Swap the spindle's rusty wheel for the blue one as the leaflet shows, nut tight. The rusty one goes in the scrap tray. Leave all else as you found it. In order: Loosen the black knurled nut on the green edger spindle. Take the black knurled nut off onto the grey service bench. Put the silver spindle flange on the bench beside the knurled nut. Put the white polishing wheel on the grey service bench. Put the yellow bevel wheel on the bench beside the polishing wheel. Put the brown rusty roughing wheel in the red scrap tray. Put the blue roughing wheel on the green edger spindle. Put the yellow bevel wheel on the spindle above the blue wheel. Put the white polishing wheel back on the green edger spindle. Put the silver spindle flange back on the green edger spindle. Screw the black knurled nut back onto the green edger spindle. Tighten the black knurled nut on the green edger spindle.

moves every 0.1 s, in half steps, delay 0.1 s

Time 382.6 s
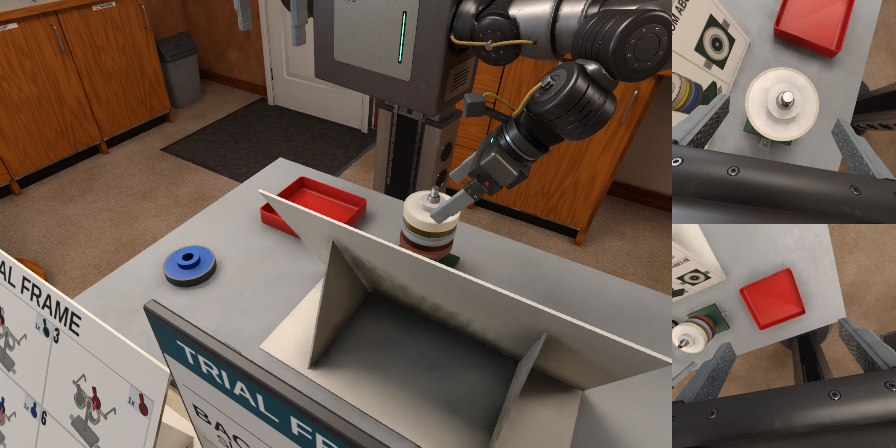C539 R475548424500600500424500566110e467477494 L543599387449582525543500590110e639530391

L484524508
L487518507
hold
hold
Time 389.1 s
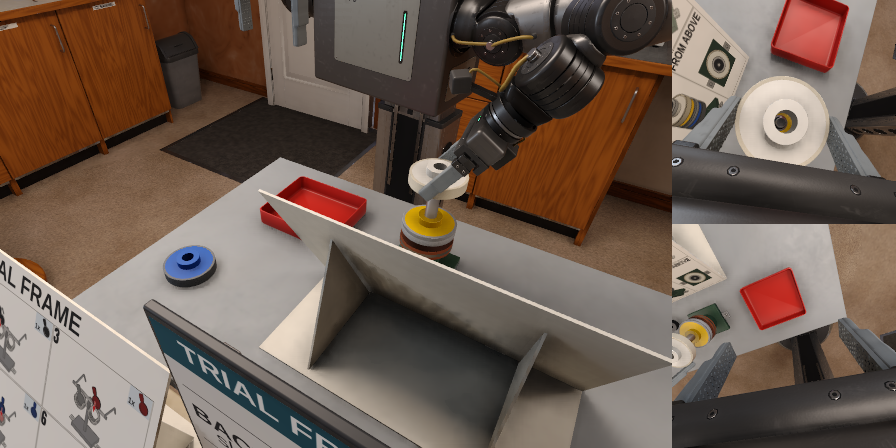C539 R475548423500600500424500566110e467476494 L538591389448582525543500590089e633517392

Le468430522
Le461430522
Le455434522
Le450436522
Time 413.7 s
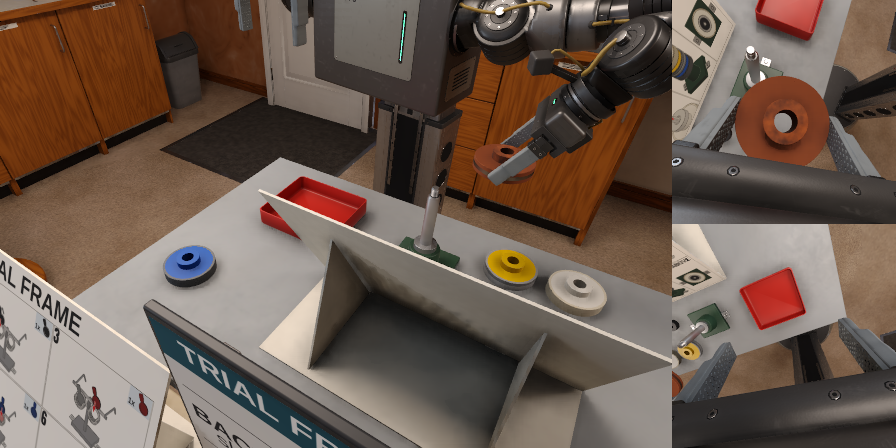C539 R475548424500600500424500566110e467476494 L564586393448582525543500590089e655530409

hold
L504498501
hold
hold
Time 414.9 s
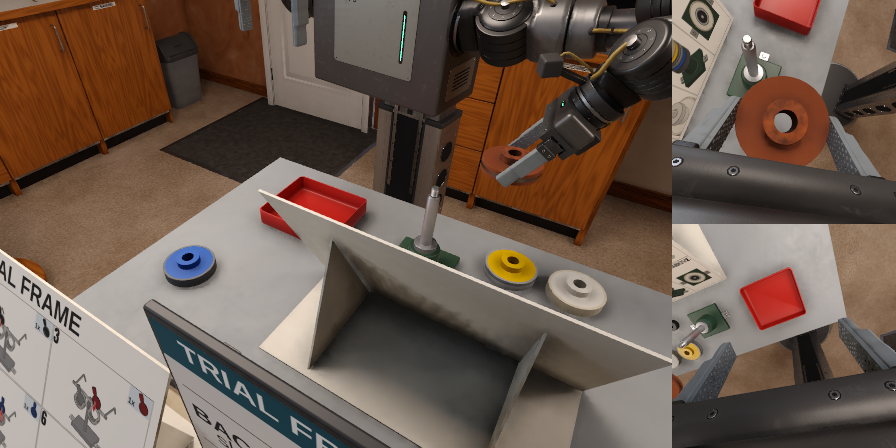C539 R475548423500600500424500566110e467477494 L566587393448582525543500590089e657539408

Le493530486
Le495530487
hold
Le494522489
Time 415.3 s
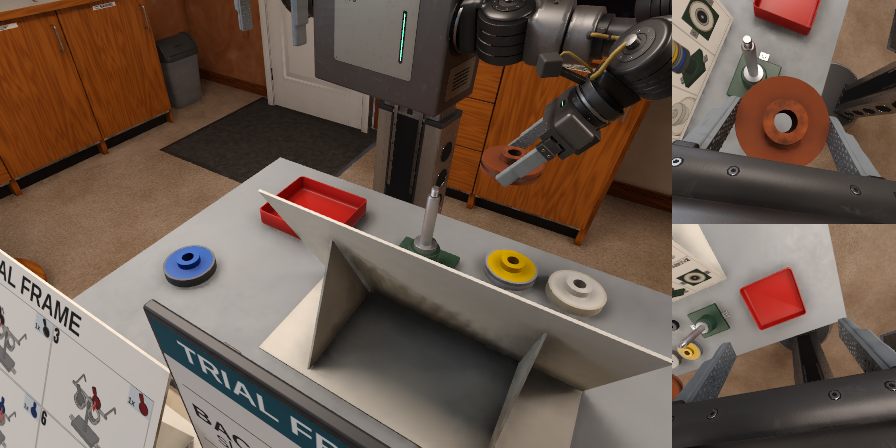C539 R475548423500600500424500566110e467476494 L566587393448582525543500590089e656545405

hold
hold
hold
hold
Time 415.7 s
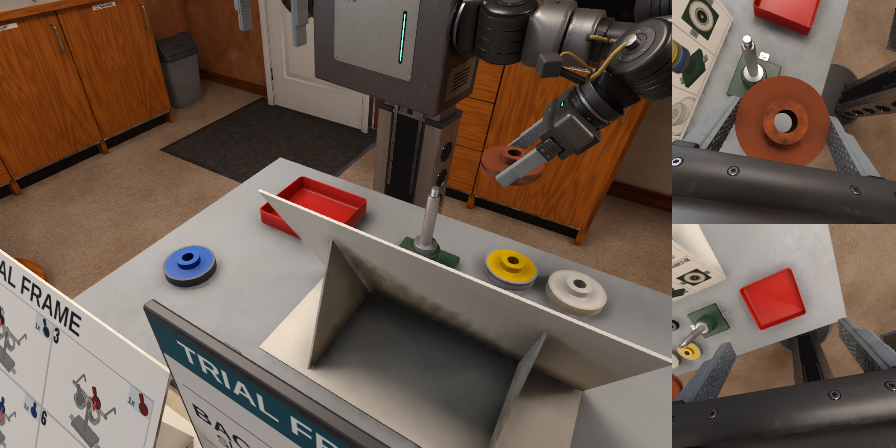C539 R475548423500600500424500566110e467476494 L566587393448582525543500590089e655548404

L498498501
L488498502
L477496502
L462496501
L449496501
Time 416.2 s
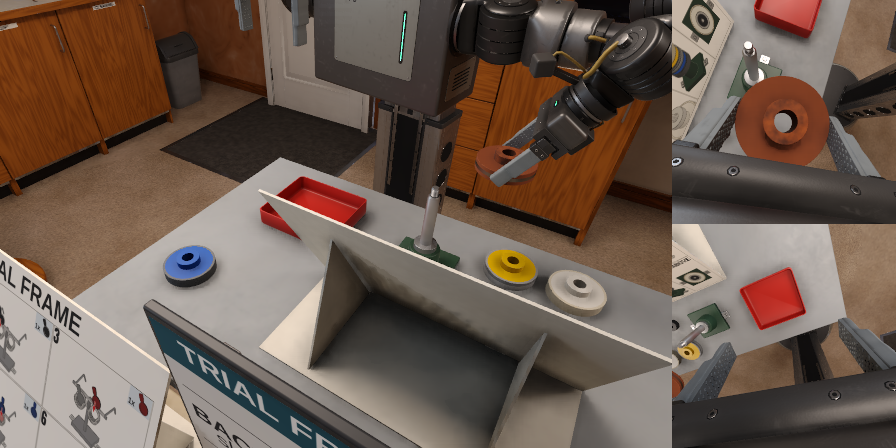C539 R475548424500600500424500566110e467476494 L563587393448582525543500590089e654549402

L437498501500502500500
L432496501
L429494502
L427492505501502502500
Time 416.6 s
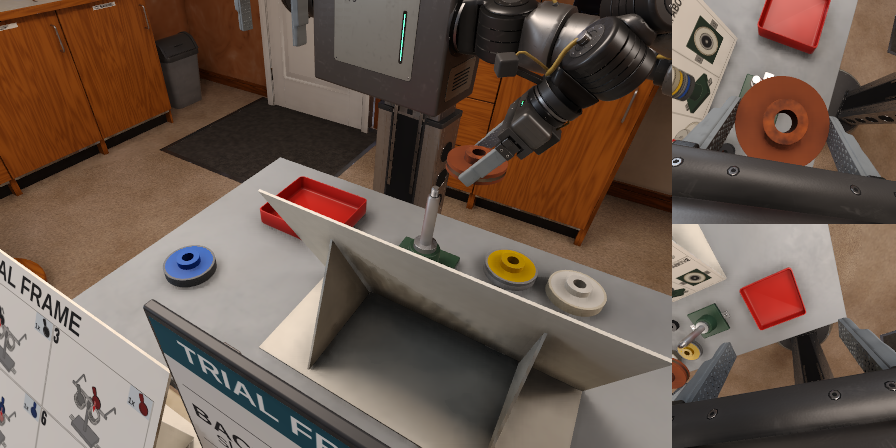C539 R475548423500600500424500566110e467476494 L551587393449582526544499590089e644551391

L429494508
L431496514500504500500e437496455
L431498520e437486461
L432500524498502501500e439488465
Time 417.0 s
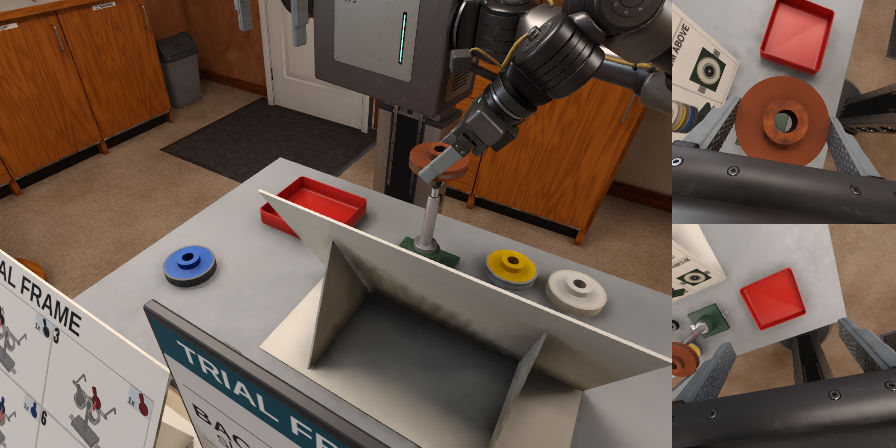C539 R475548423500600500424500566110e467477494 L537586395450582527546499589089e630553381

L433506532501504502500e437496467
L438516535e443498471
L443522535501504502500e445496477
Re500500500 L447526536e443500478
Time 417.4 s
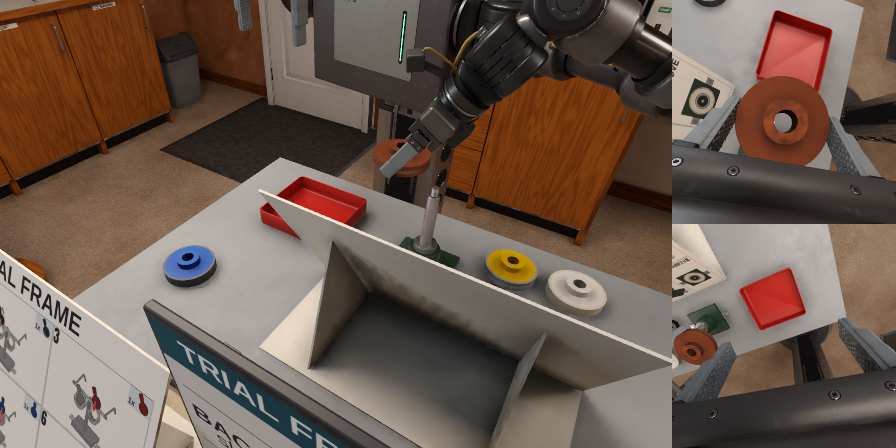C539 R475548423500600500424500566110e467476494 L524589400450582528548499588089e618551374

L450532537500504500500e441508478
L451536536500504500500
L451538535
L451540536500502500500
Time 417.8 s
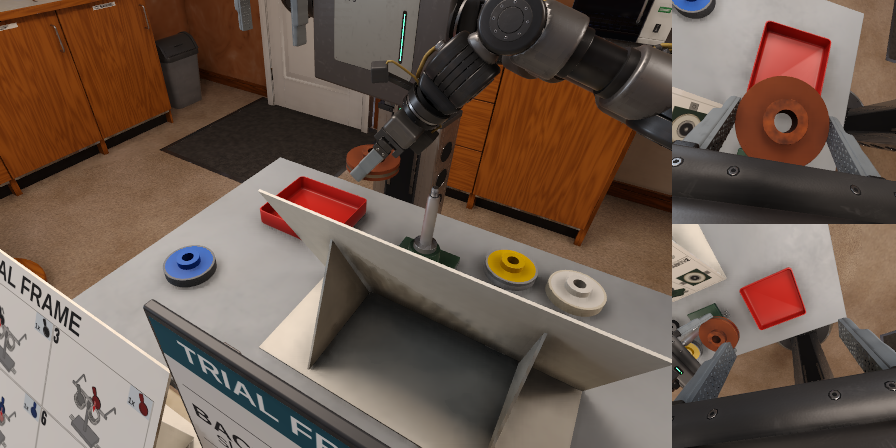C539 R475548424500600500424500566110e467476494 L513595407450582529550500587089e606553369

L451538536500504500500
L451536536
L450536537
L450534537499502503500
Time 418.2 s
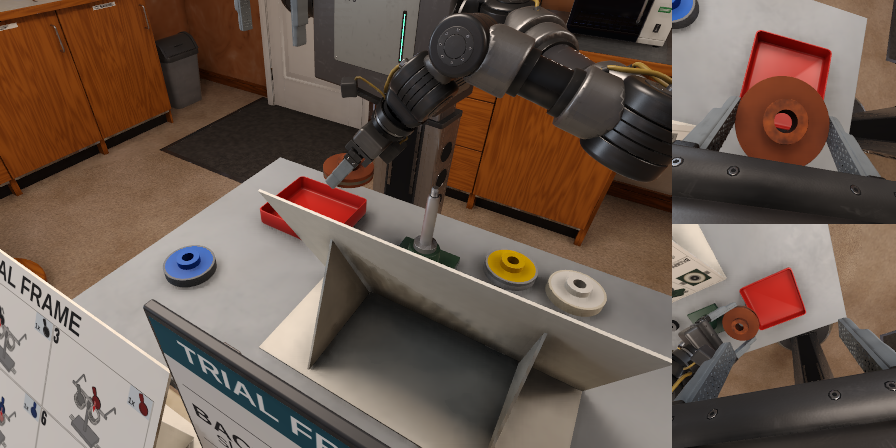C539 R475548423500600500424500566110e467476494 L503604415451582530552499586089e592558367

L453532534
L458532532
L463528528500500500500
L467524527
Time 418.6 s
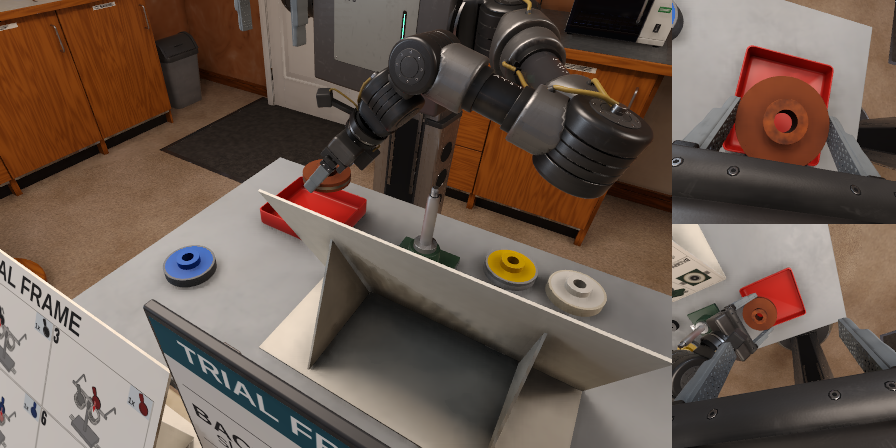C539 R475548423500600500424500566110e467476494 L494611421451582530552500585089e578563366

L472520523
L477516519
L484512514
L489508510
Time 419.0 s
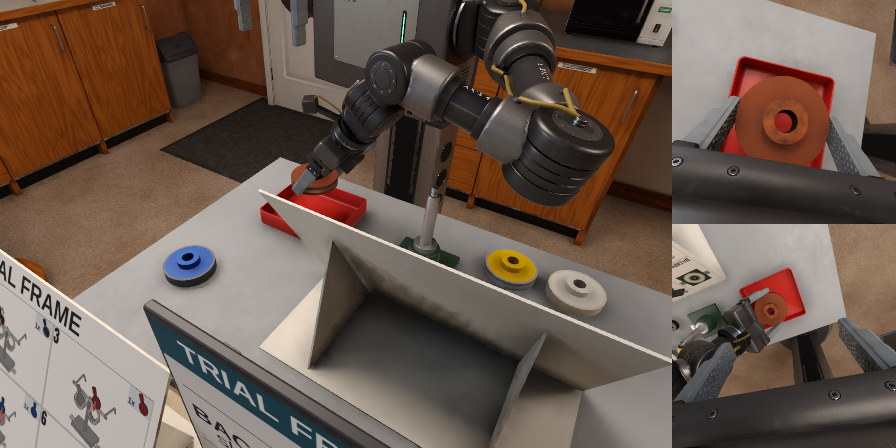C539 R475548424500600500424500566110e467476494 L488615425451582530552500585089e569567367

hold
L499500503
hold
hold
Le503480497
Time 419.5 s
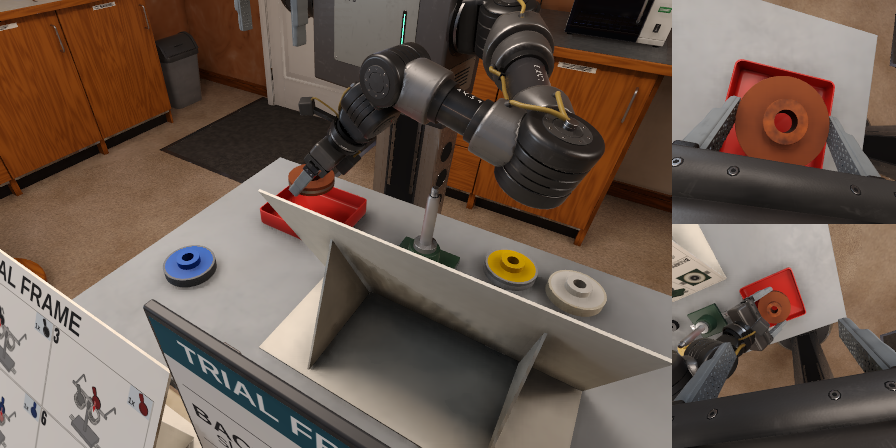C539 R475548424500600500424500566110e467476494 L487616426451582530552500585089e567569368

Le508456493
Le508438493
Le505434496
Re500500500 Le503432497
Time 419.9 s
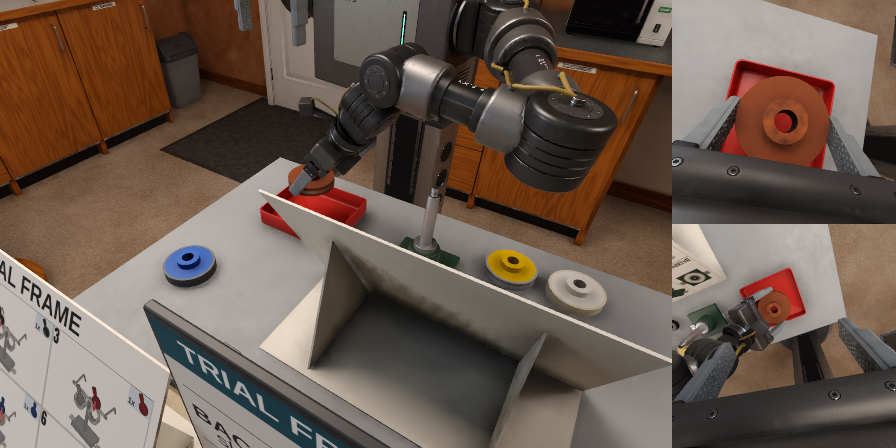C539 R475548423500600500424500566110e467477494 L487616426451582530552500585089e568562367

Le502432499
Le501434502
Le496430506
Le493432509
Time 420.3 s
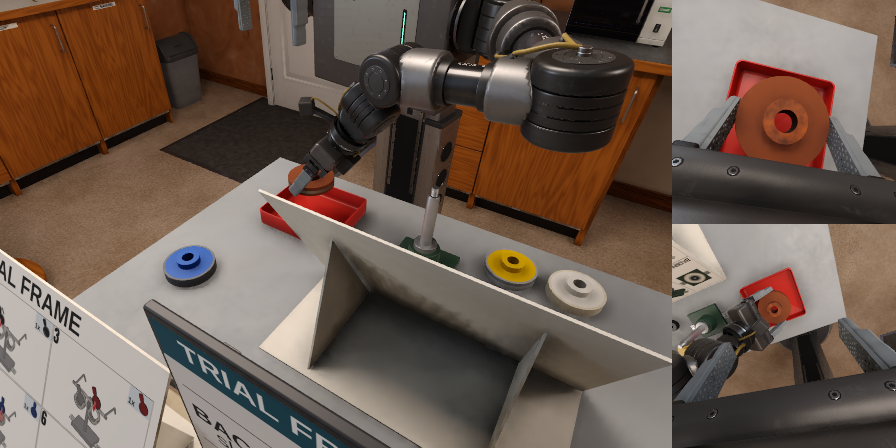C539 R475548423500600500424500566110e467476494 L487616426451582530552500585089e568549367

Le490434512
hold
hold
hold
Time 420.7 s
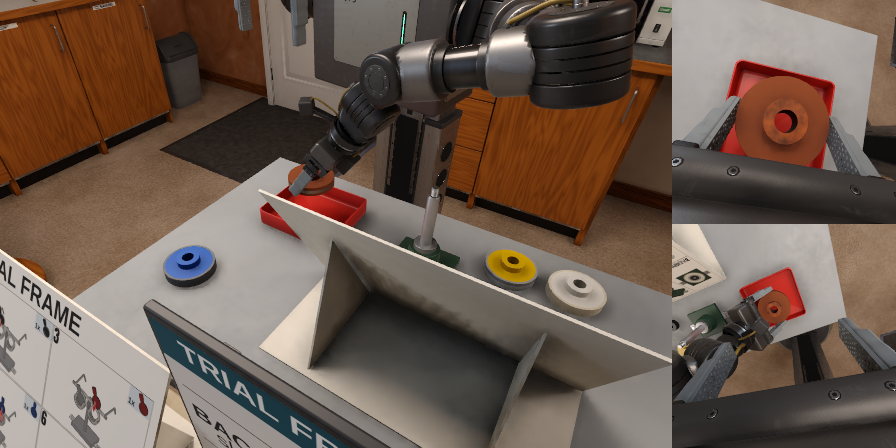C539 R475548424500600500424500566110e467477494 L487616426451582530552500585089e566537368

L500508500
L499520503
L499532503
L499538503
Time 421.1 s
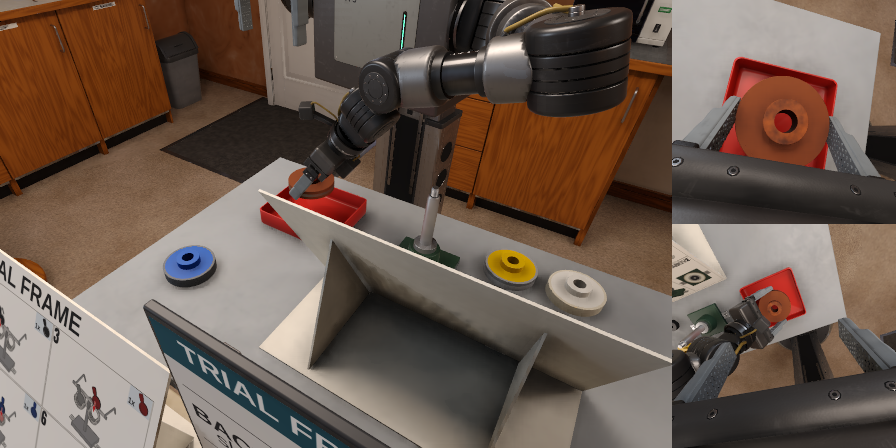C539 R475548424500600500424500566110e467477494 L487619427451582530552500585089e566539368

L499542503e492530496
L499542503
L498542501
L498540501
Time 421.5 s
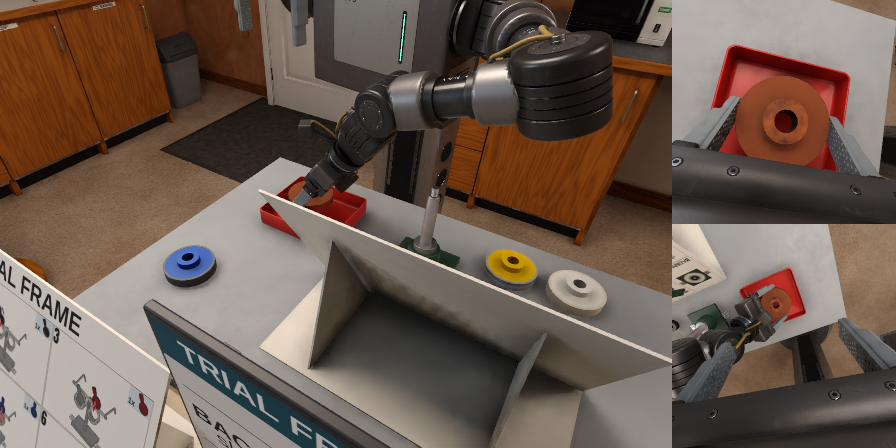C539 R475548423500600500424500566110e467477494 L486627427451582530552500585089e564545368

L500536500
L500528500
L501520502
L499512503
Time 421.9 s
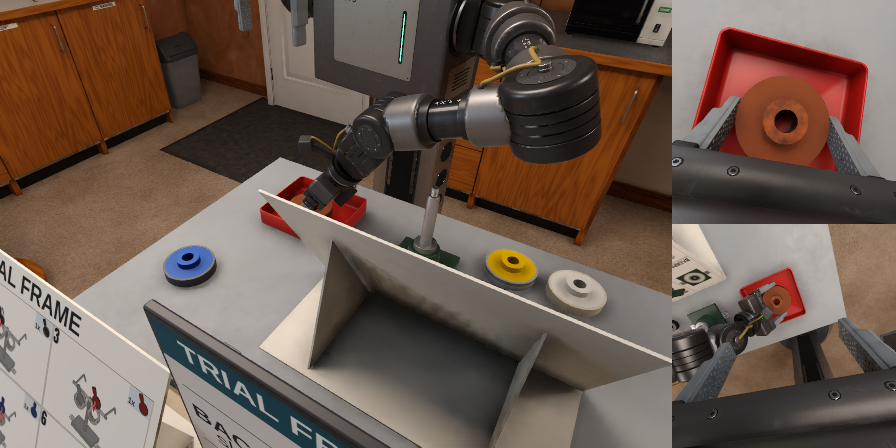C539 R475548423500600500424500566110e467477494 L486635427451582530552500585089e563552367

hold
L500502500
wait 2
L500504500500500500514
L500504500500500500510
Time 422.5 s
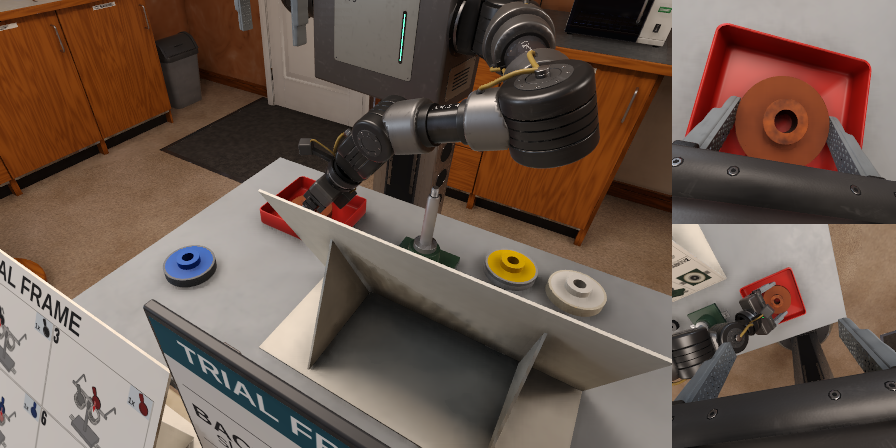C539 R475548424500600500424500566110e467477494 L486635427451582530552500585089e563554367

hold
hold
hold
hold
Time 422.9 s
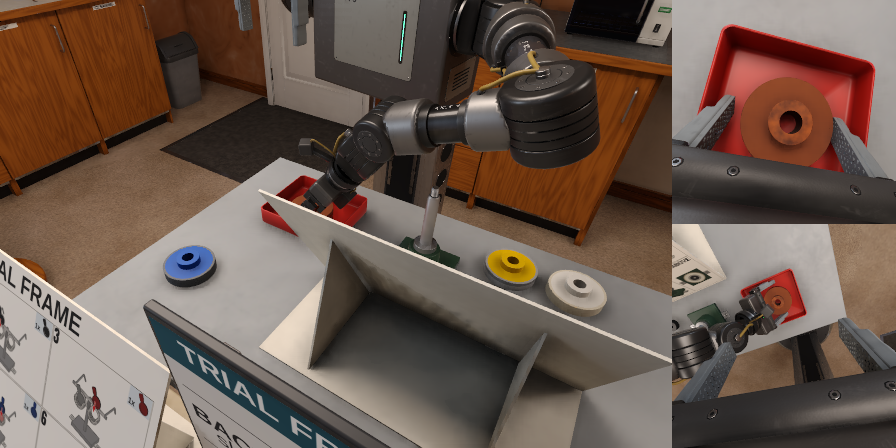C539 R475548424500600500424500566110e467477494 L486635427451581531553500585099e563554367

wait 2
R495500504 L500494500
R489500510 L500482500
R479500518 L498464501
R471500527 L498452501500500500511e501450502
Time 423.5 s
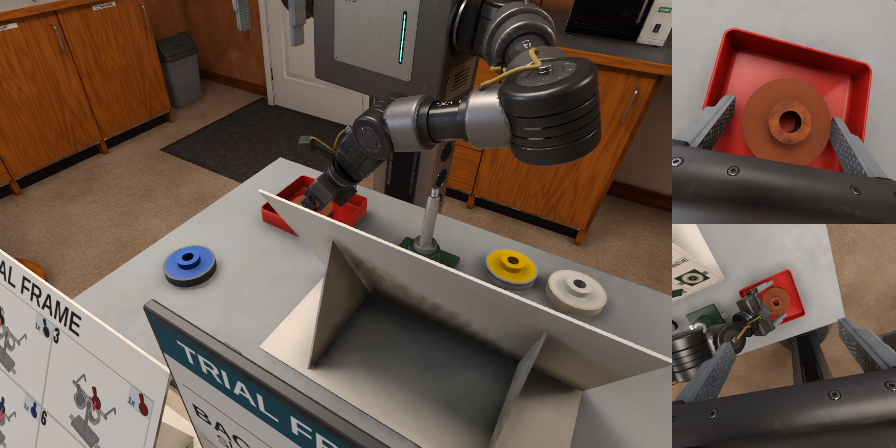C539 R474548425500600500424500566110e466476494 L486633427451582530552500585099e563553367

R463500534 L492442494500498500500e499444504
R458500538 L480442486499494498500
R455500540e474486541 L465456474499490498500
R453500540e478484544 L450470462500486500500
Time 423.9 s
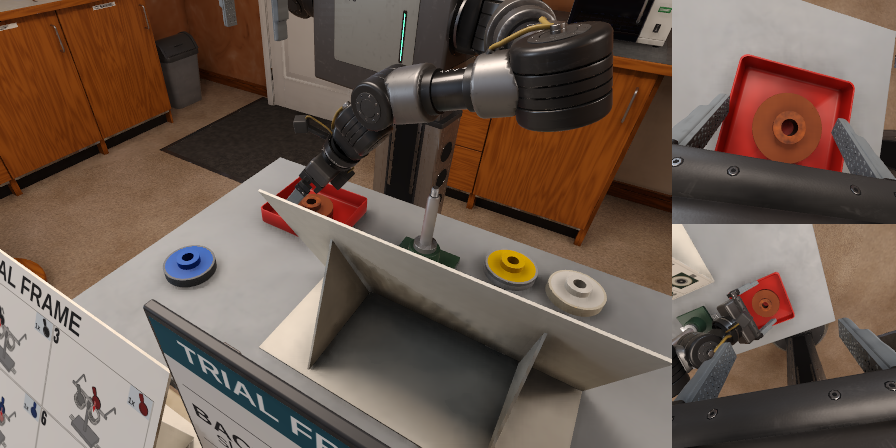C539 R467549431500600500424500566110e460474500 L484622425450582529550500586110e563543368

R453498540e481484543 L442486457500480500500
R457498539e483486542 L440496456500476500500
R460500536e490488538 L438500456500474500500
R466500529e494490532 L440500456500474500500
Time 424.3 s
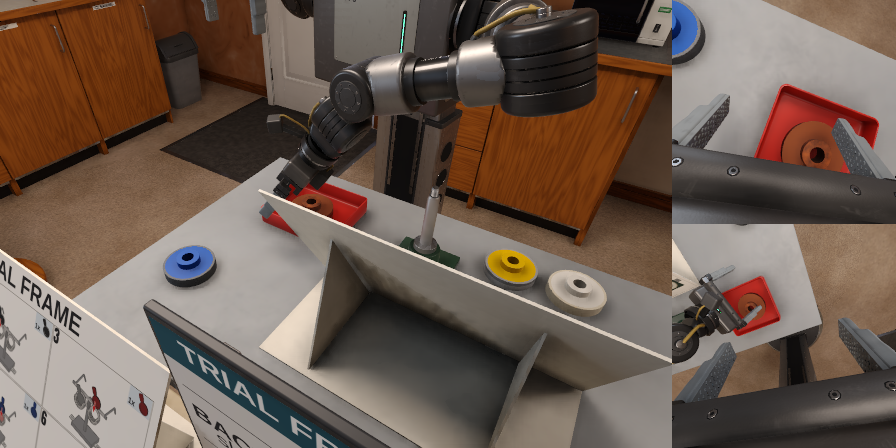C539 R457548439500600500424500565110e456471509 L472620417447582522538499593110e558540369

R474498522e497492522 L439498454498474501500
R484498514e501492515 L441500453498472501500
R492498507 L441500455498472501500
L441500455500474500500
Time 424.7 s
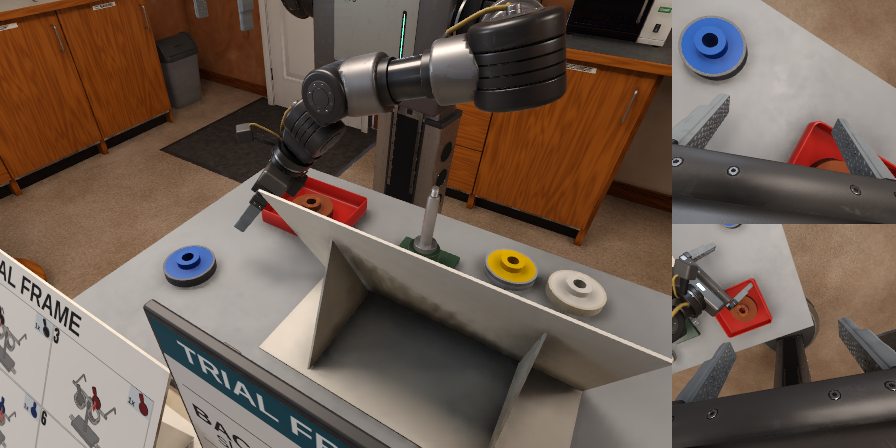C539 R453548443500600500424500566110e455469513 L460620407444582512520500598110e551539372

R500500500 L441500455500476500500
L440500456501478502500
L440502456499480503500
L442502457498484501500
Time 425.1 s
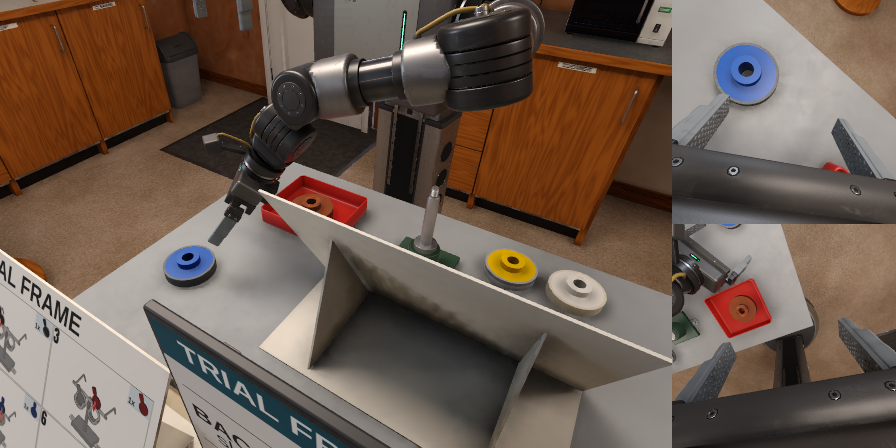C539 R452548443500600500424500566110e455469514 L448620398443582503504499600110e543541374

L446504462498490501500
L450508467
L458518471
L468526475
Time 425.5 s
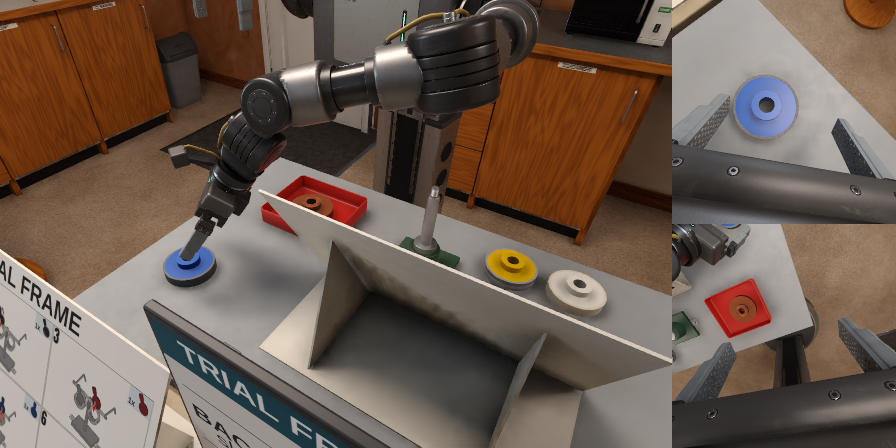C539 R452548443500600500424500566110e455469514 L437622391443582499498500600110e535543378

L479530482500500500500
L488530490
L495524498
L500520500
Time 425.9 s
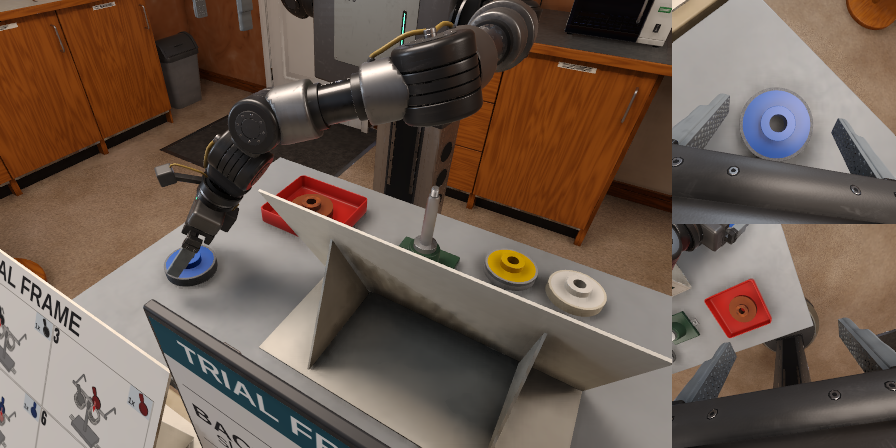C539 R452548443500600500424500566110e455469514 L433627388443582499498500600110e531548379

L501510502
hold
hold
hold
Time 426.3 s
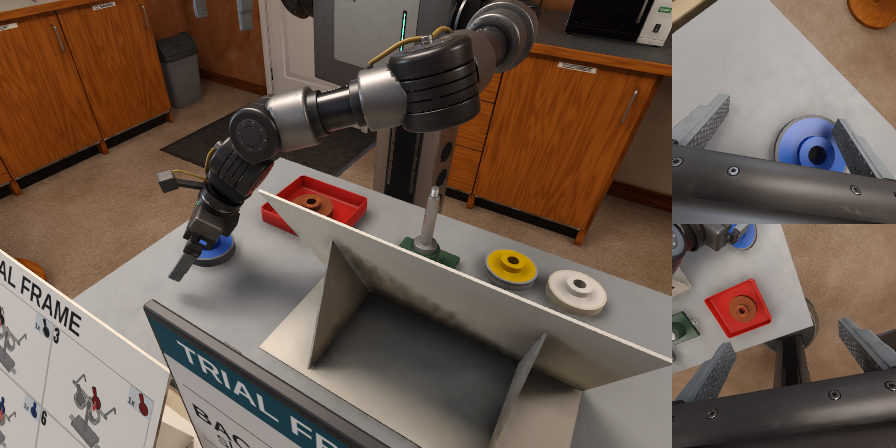C539 R453548443500600500424500566110e455469514 L433629388443582499498500600110e531550380

hold
hold
L504492505
L509486514e506484498
L515482524e508478497
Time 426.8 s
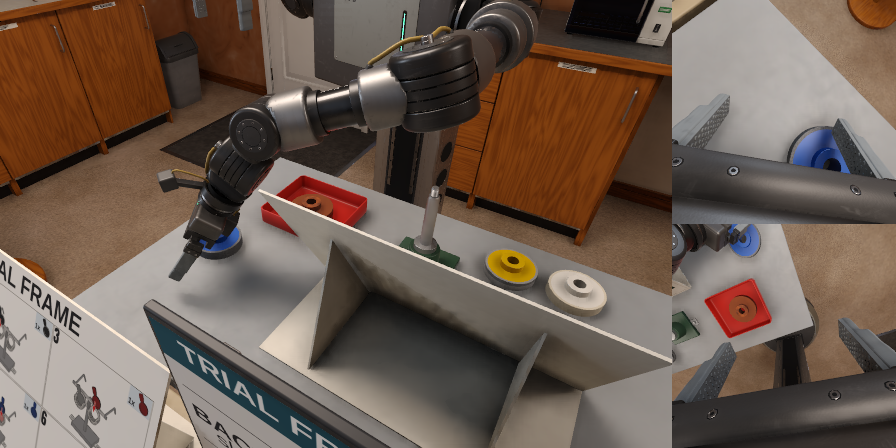C539 R452548443500600500424500566110e455469514 L434629388443582499498500600110e531549379

L520484533
L525488540
L526494544
L524502543
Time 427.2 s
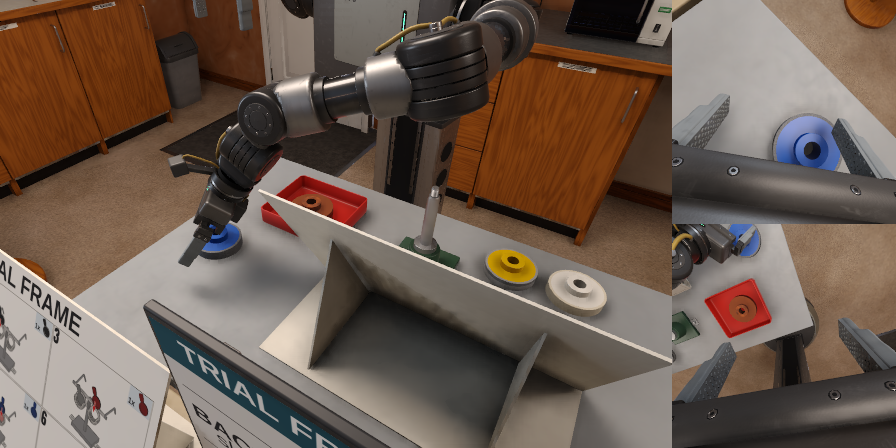C539 R453548443500600500424500566110e455469514 L437626394442582499498500600110e533546379

L520510539
L517516530
L512520521
L506518511
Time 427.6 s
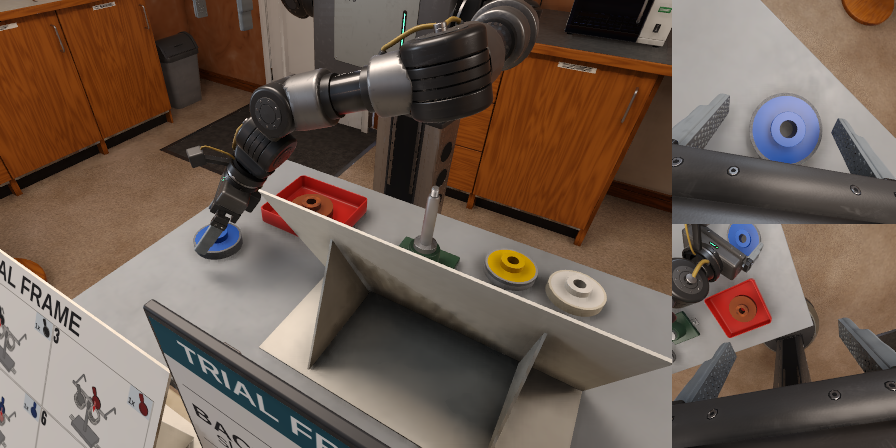C539 R453548443500600500424500566110e455469514 L442627402442582499498500600110e533546378

L502516506
L501510502
hold
L500500500
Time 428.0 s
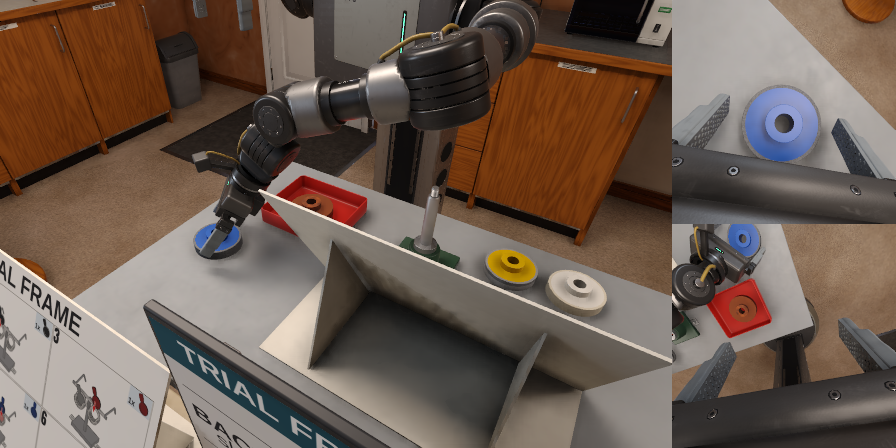C539 R452548443500600500424500566110e455469514 L442630403443582499498500600110e533548378

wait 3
L500504500
L501508502
L501514504
L501518504
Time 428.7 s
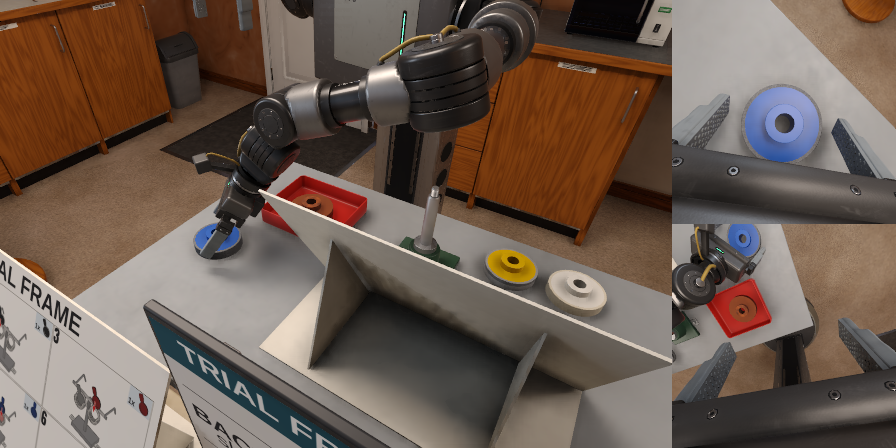C539 R453548443500600500424500566110e455469514 L442631403443582499498500600110e533549378

L501520502
L501520502
L501516502
L500510500
